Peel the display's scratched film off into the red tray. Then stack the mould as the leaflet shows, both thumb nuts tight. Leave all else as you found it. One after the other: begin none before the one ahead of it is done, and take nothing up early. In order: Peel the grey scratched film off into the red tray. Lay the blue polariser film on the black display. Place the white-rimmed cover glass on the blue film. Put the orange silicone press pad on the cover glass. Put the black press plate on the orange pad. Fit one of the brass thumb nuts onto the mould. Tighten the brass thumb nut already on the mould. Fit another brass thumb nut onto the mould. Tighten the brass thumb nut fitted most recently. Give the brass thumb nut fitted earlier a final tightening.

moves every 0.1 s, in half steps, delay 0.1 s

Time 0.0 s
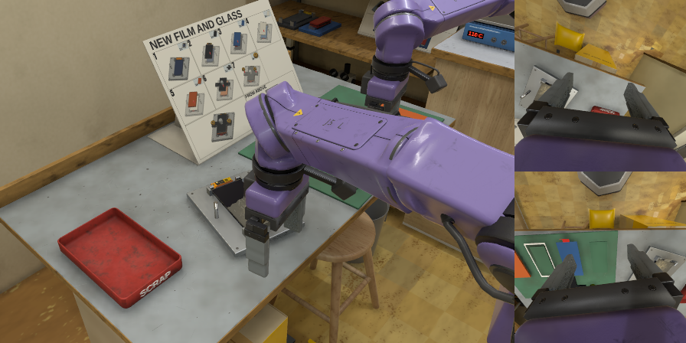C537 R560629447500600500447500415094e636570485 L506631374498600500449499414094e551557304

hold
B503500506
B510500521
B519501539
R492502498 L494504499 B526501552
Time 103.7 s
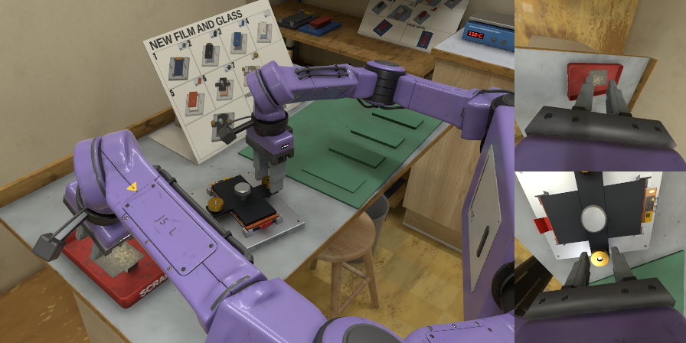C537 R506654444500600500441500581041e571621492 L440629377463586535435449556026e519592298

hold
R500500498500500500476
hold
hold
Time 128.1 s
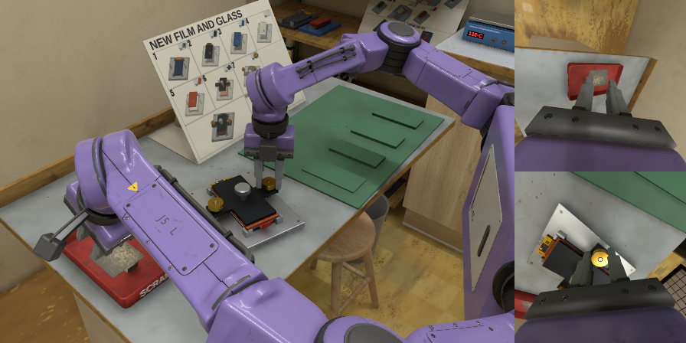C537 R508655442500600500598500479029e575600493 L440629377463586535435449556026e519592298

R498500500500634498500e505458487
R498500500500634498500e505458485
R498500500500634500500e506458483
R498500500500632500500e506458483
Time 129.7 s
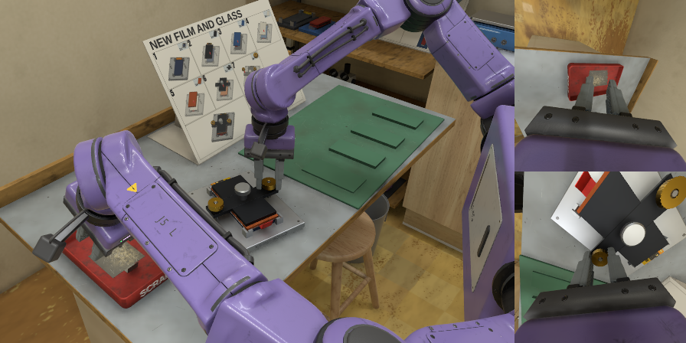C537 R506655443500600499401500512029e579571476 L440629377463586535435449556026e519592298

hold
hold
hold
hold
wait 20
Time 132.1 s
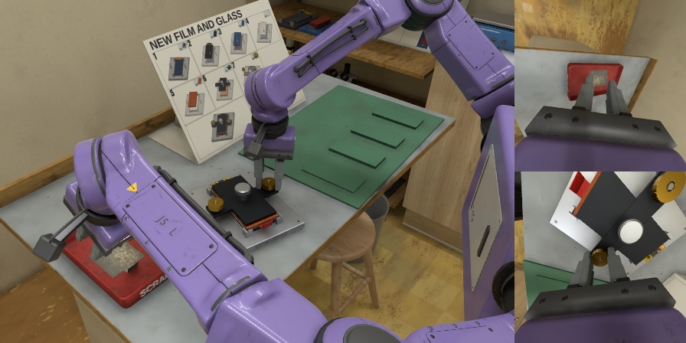C537 R506655443500600499401500516029e579571476 L440629377463586535435449556026e519592298

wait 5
R500498502502498500515
hold
hold
hold
R500486500
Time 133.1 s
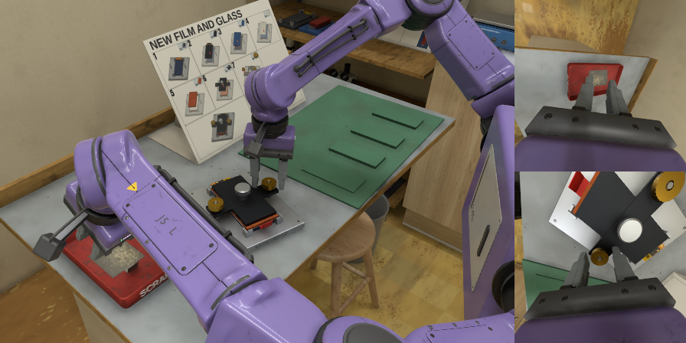C537 R506655443500600500401500516044e579571476 L440629377463586535435449556026e519592298

R500462500500498498500
R491446496500480498500
R479442485500446500500e490508500
R464456476498414500500e473526502
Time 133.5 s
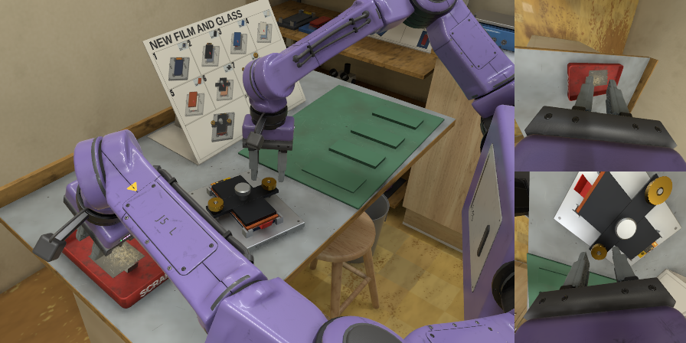C537 R505648443500600500400500509044e580569475 L440629377463586535435449556026e519592298

R457476472498396500500e459540499
R451492471500390500500e452548494
R451500471500386500500e451550491
R451500471500386500500e452550488
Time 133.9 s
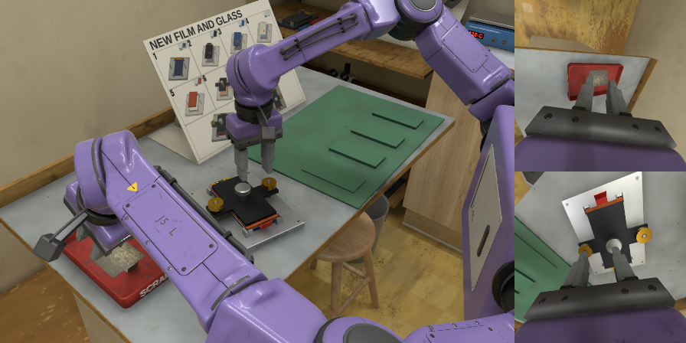C537 R497644437501600500413501450044e574575475 L440629377463586535435449556026e519592298

R453500472500386500500e453550482
R453500472500386502500e456550476
R451502471500386502500e455550470
R449504469500386502500e457552464
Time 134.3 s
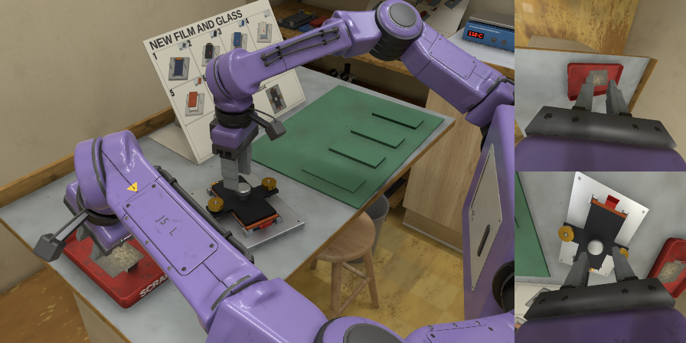C537 R489644432501600500464500407044e565583471 L440629377463586535435449556026e519592298

R451508471500388500500e457552460
R458518475500402500500e465548464
R471532482500426500500e474542476
R484536488500454502500
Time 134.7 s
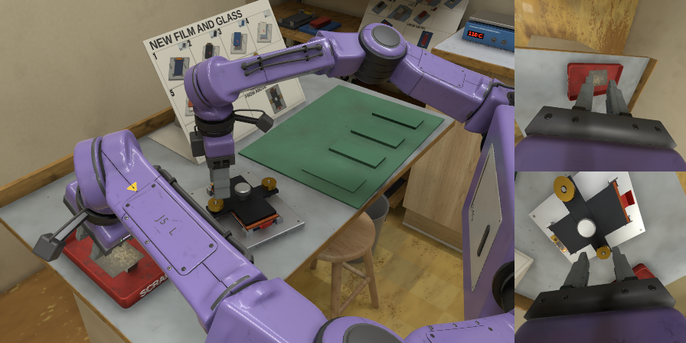C537 R482646427501600500527500404044e558592465 L440629377463586535435449556026e519592298

R493524494
hold
hold
hold
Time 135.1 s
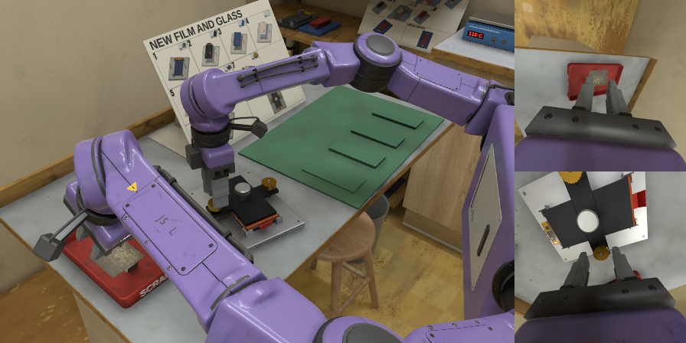C537 R481650426500600500540500409044e556596464 L440629377463586535435449556026e519592298

R498510500
R497520497
R498528498
R500524498
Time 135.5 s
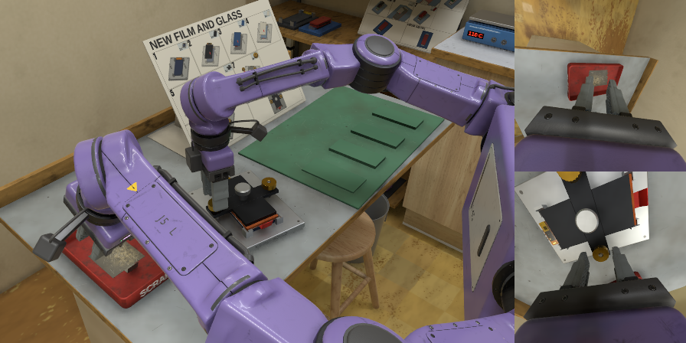C537 R480652425500600500540500408044e556597464 L440629377463586535435449556026e519592298

R500516500
R500508500
hold
hold
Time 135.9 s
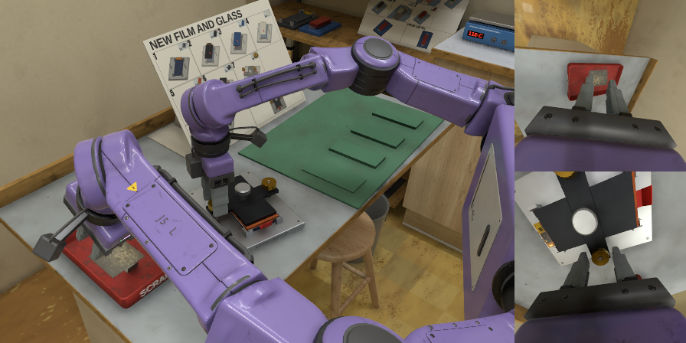C537 R480655425500600500540500408044e556598464 L440629377463586535435449556026e519592298

hold
R500500500500500500473
hold
hold
hold
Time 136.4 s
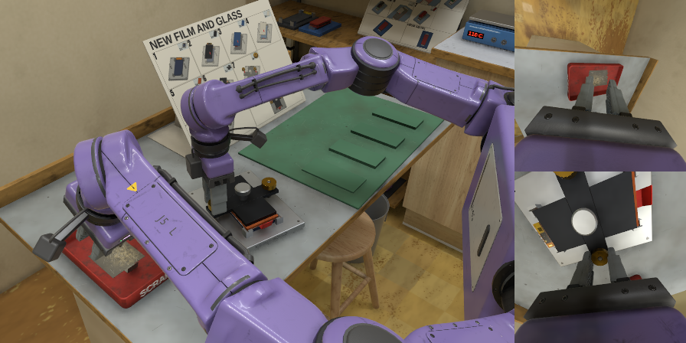C537 R480655425500600500540500408029e556598464 L440629377463586535435449556026e519592298

R500500500500522500500
R500500500500560500500
R500500498500594500500e502482490
R500500498500612500500e503480488
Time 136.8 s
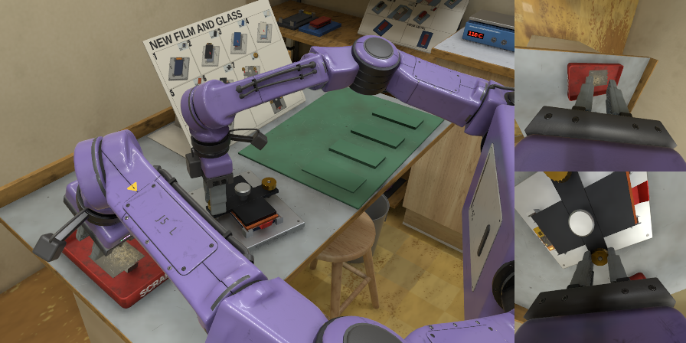C537 R480655425500600500528500404029e556597463 L440629377463586535435449556026e519592298

R500500498500618500500e503478486
R500498498500620500500e503474484
R500498498500622500500e504474482
R500498498500622500500e504474482
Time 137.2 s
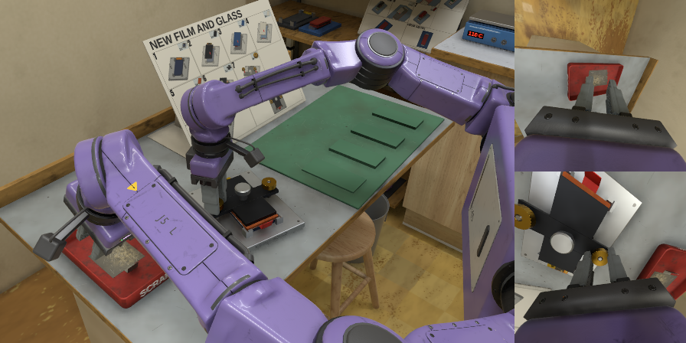C537 R480655426500600500461500408029e556593461 L440629377463586535435449556026e519592298

R500498498500622500500e504474480
R500498498500622500500e504474480
R498498500500624500500e505476478
R498498500500624500500e505476478
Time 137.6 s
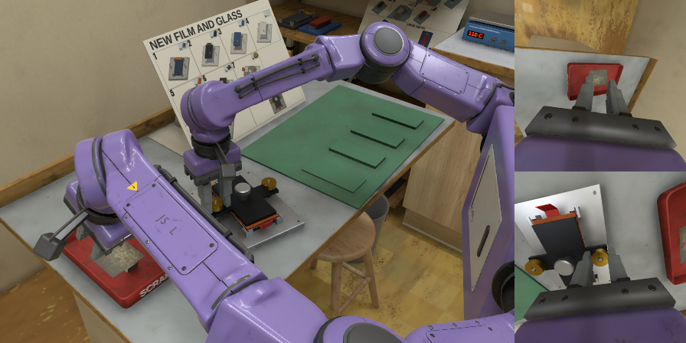C537 R479655426501600500410501456030e557589458 L440629377463586535435449556026e519592298

R498498500500600500500e502482480
R498498500500562500500
hold
hold
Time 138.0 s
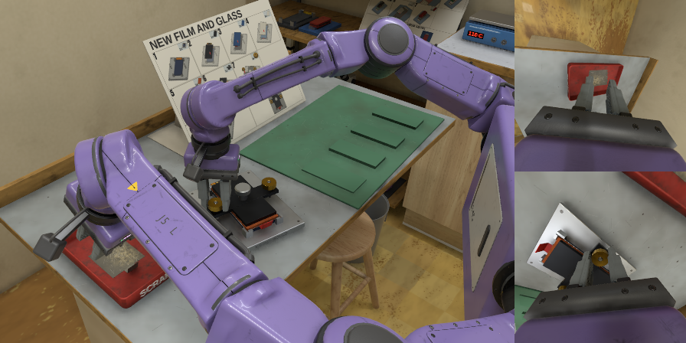C537 R479655427501600499401501514030e558586455 L440629377463586535435449556026e519592298

hold
hold
R500498500500500500517
hold
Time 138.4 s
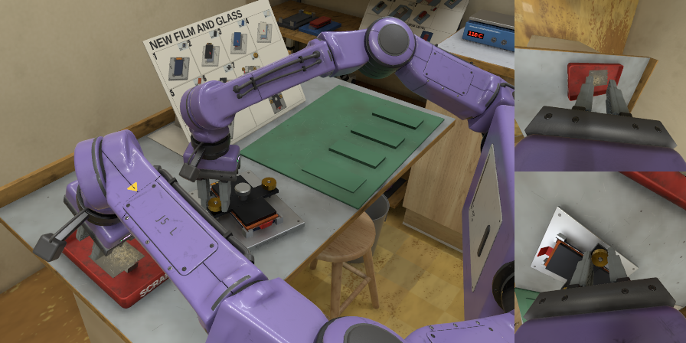C537 R479655427501600499402501518029e558586455 L440629377463586535435449556026e519592298

hold
R500500500
R500488500
R502468500
R506438501
